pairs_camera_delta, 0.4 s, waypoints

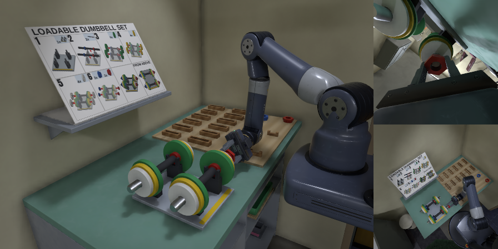R 137 110 882, -56 33 -76, 45 89 5, 46. Base. Camera 517, -3 -93 -37

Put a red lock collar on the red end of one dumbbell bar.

position x=-1 y=+0 z=-3 rotation rx=-18.4 ry=+10.6 rz=-24.6 grip=-10 | base forward=+0 left=+0 turn_left=+0.0
